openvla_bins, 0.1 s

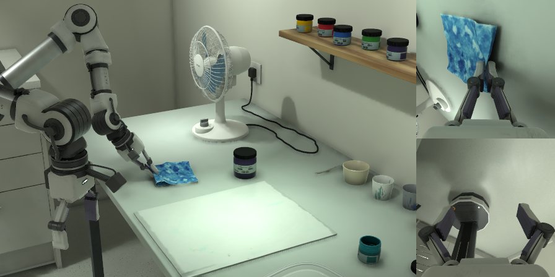R -241 175 1097, 1 93 37, -33 35 -87, 96. L -173 100 1847, 58 68 45, -77 64 2, 3. Camera 806, -2 -93 -37

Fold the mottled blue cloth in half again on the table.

128 128 128 128 128 128 255 128 128 128 128 128 128 13
